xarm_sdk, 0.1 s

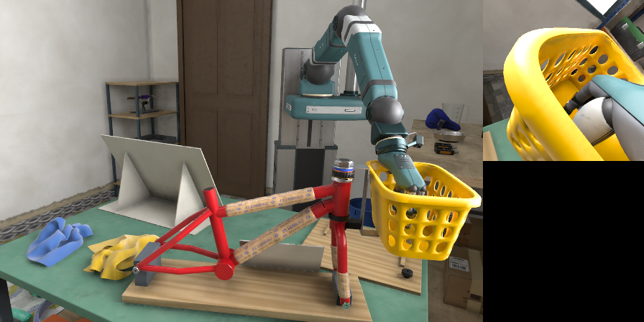R 767 37 936, 0 0 -100, 100 3 0, 13, tips 15 26 125, 15 64 126, 7 45 70. Base. Camera 1439 -322 1234, -97 2 -26, 2 100 2
arm.set_servo_cartesian([767.2, 37.2, 935.5, 179.9, 0.0, 91.8])
arm.set_gripper_position(119)
arm.move_thumb(15.3, 26.1, 124.8)
arm.move_index(15.4, 64.4, 125.8)
arm.move_middle(6.6, 44.9, 69.6)
base.move(0.0, 0.0, 0.0)

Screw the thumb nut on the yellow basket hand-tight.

arm.set_servo_cartesian([767.3, 36.9, 935.5, 179.9, 0.2, 91.8])
arm.set_gripper_position(135)
arm.move_thumb(6.3, 26.1, 124.8)
arm.move_index(23.4, 65.4, 125.8)
arm.move_middle(6.6, 44.8, 68.8)
